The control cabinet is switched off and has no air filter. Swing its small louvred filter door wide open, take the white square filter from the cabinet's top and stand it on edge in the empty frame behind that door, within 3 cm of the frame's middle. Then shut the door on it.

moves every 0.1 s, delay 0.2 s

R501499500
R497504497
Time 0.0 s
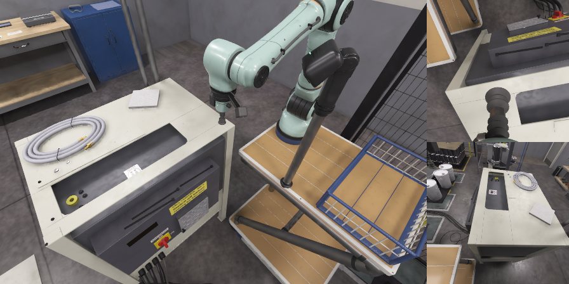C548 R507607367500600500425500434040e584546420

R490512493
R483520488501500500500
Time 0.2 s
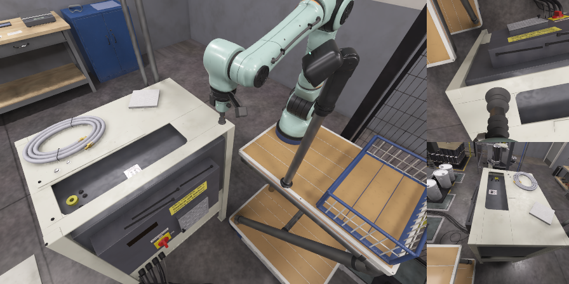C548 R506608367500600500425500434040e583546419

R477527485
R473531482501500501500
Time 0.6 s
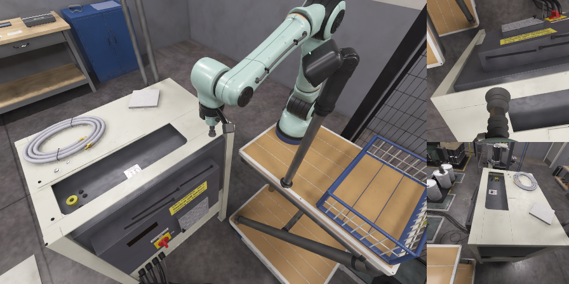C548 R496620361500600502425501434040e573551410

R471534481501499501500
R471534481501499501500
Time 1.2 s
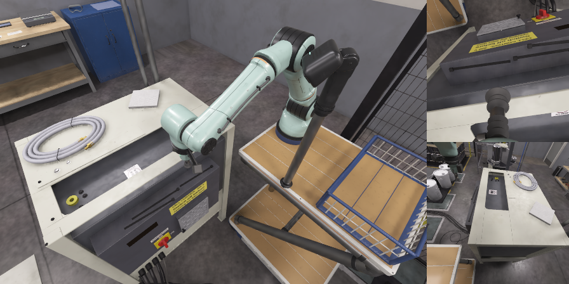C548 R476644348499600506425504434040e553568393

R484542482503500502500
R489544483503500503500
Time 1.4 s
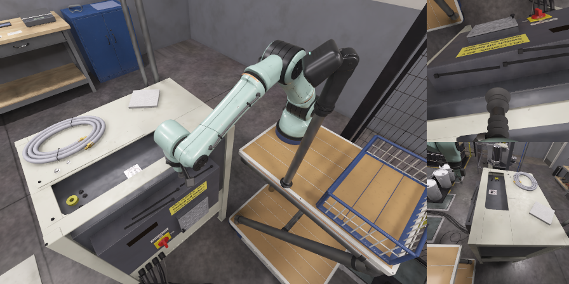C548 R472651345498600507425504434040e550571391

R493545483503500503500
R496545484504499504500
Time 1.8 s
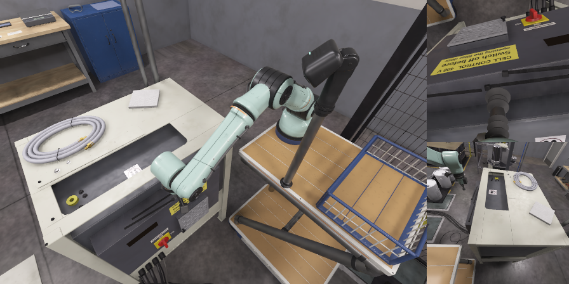C548 R467671337495599513425505434040e543586380

R503547486504500504500
R503546487505500504500
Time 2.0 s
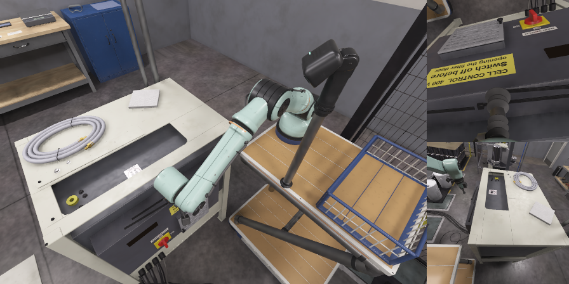C548 R467685333492598517425505434040e541596373

R503547488505500505500
R503548489505500506500
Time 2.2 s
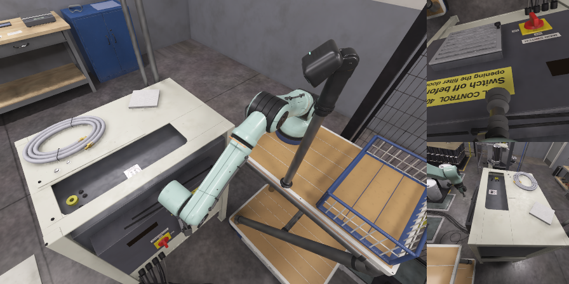C548 R467695330489597521425506434040e541604368

R503547490505500506500
R504547490506500506500
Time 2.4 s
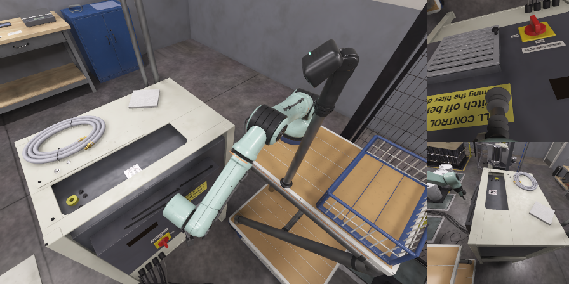C548 R467704328486596524425505434040e541608365

R503548491506500506500
R503545492505500506500
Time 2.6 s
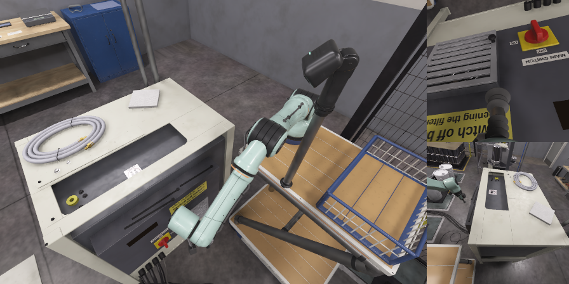C548 R468717325481594529424505435040e543622358

R503540494505500506500
R503532495504500505500
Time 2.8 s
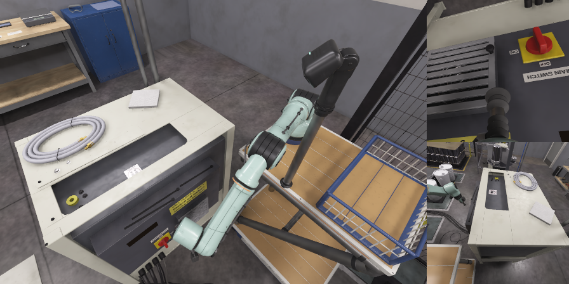C548 R468726324478592532424505435040e543628356

R502522497503500504500
R501512498
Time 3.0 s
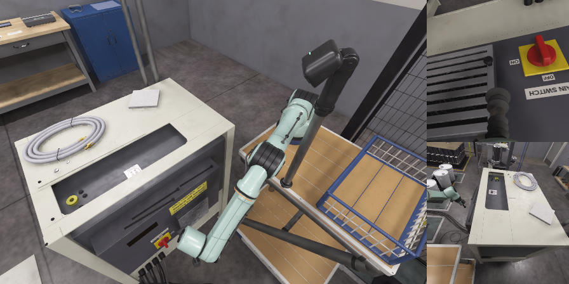C548 R469736322474589537424505435040e545642353

hold
hold
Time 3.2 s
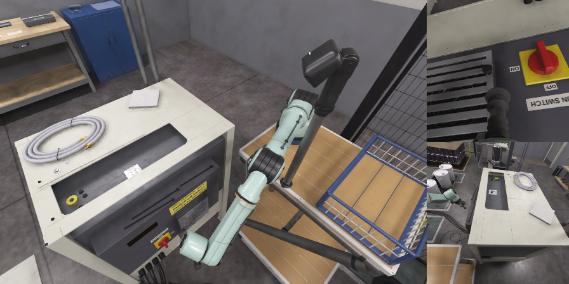C548 R469739321473588538424504435040e546646353

hold
hold
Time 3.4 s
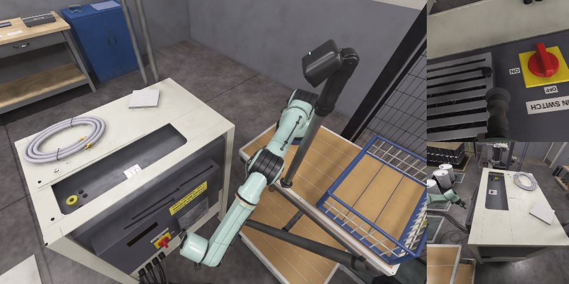C548 R469739321473588538424504435040e546646353

hold
R502498500
hold
R501498500
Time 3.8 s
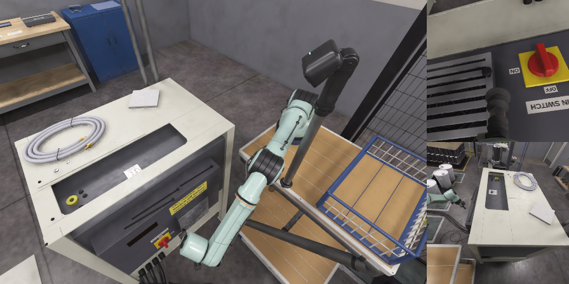C548 R469739321473588538424504435040e546645353

hold
hold
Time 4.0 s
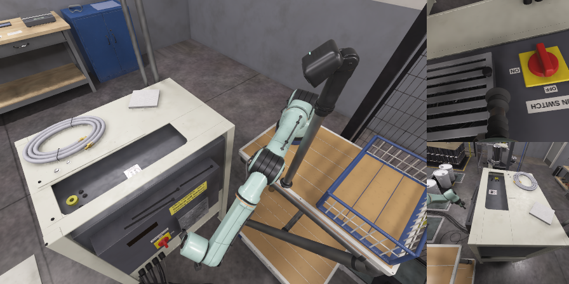C548 R469739321473588538424504435040e546645353

R499503503502497499500
R496507507504493498500
R493511510506490497500
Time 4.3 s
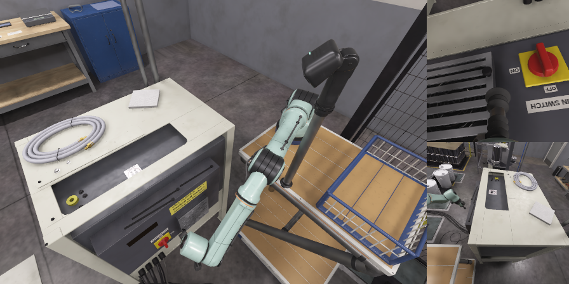C548 R468739322472588538425505434040e545646353

R492513511508488496500
R491515512509486496500
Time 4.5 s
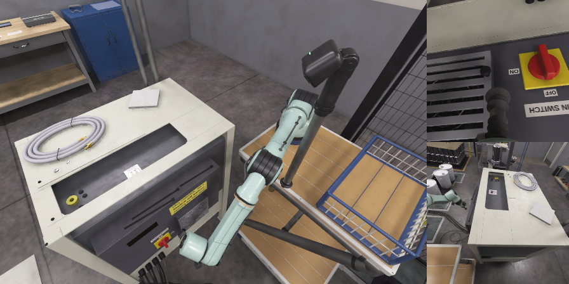C548 R467741323472587539429509430040e545647353

R489516513509485496500
R490517513509485495500
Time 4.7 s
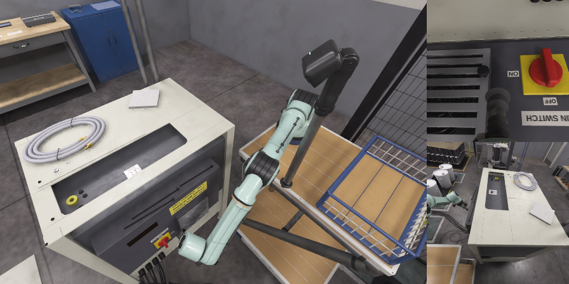C548 R465745327470585543439518423040e543653355

R491517513509486495500
R492517512508487496500
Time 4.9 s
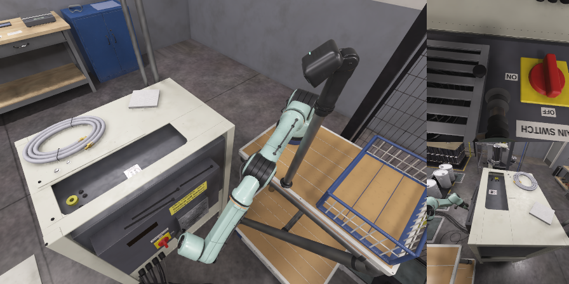C548 R463749329469584545447524419040e542656356

R494515510507488497500
R496511507505491498500
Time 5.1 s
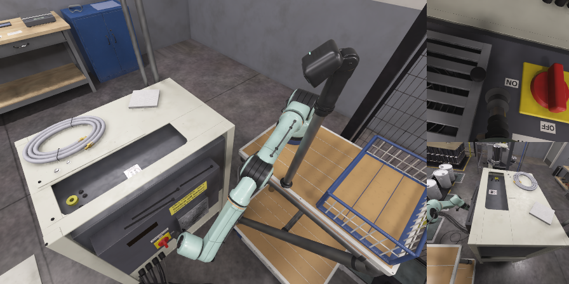C548 R460752332467582547456531416040e541661358

R498507506503494498500
R502504506
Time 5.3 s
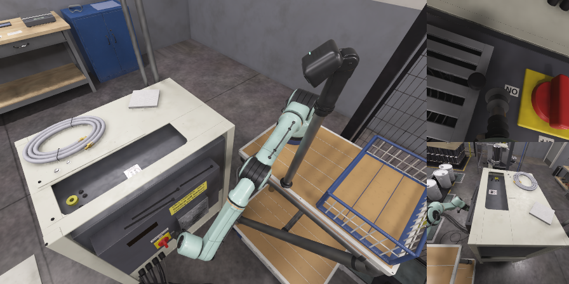C548 R459756334465580548466537414040e540666359

R505502505501499500500
R506499501
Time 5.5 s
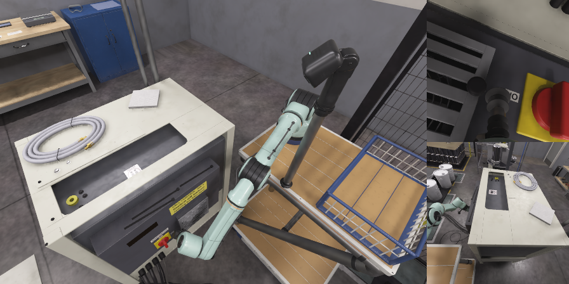C548 R459758335465580548468538413040e540667360

R506499498
R507499495
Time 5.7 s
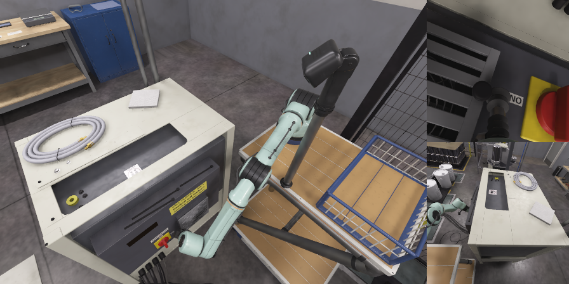C548 R460758336464580549469539413040e540665359

R510499492
R514499489
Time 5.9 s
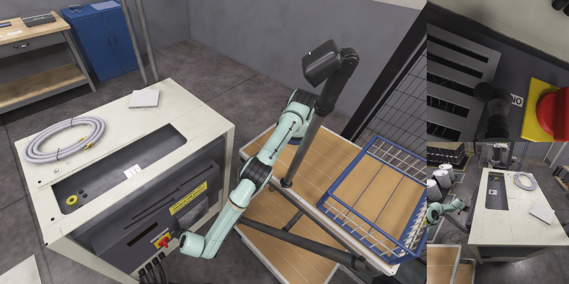C548 R461758335464580549469539413040e541665358

R518499488
R522499487
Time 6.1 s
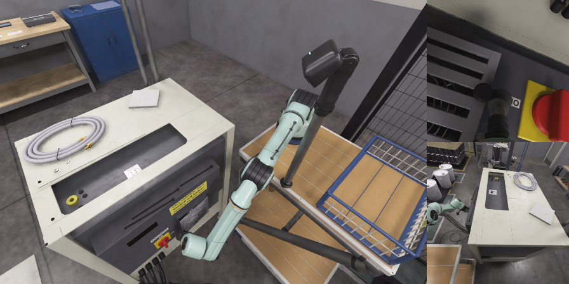C548 R464758332464580549469539413040e543664357

R524499486
R522499489
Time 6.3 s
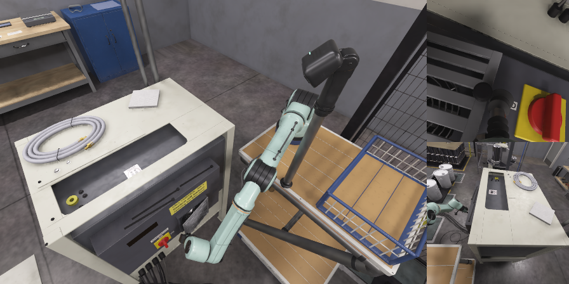C548 R469758329464580549469539413040e546663355

R517499492
R510499496
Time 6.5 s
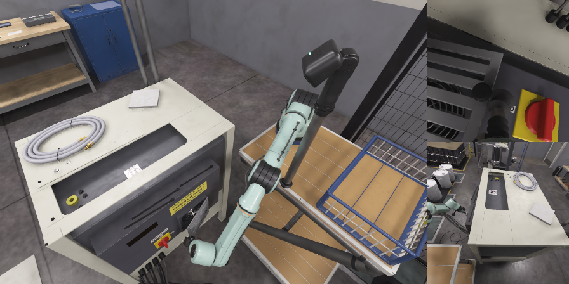C548 R473758326464580549469539413040e549662352

hold
R501499501
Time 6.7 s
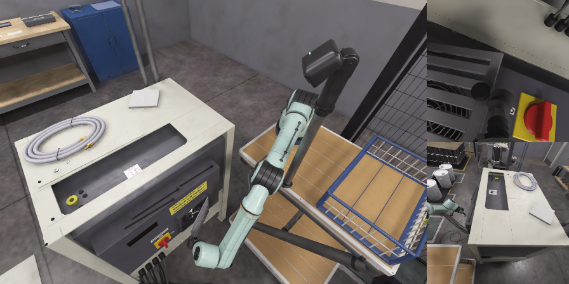C548 R476758325464580549469539413040e550661352

hold
hold
R498497498499501498500
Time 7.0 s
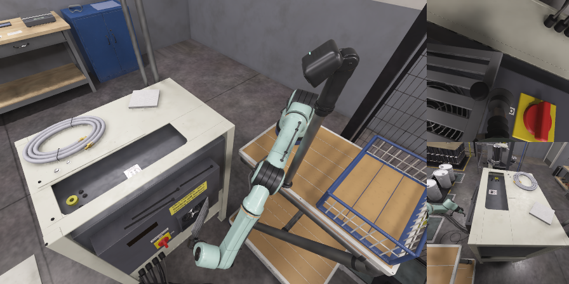C548 R476758325464580549469539413040e550661352

R495495497499502495500
R493494500499502494500
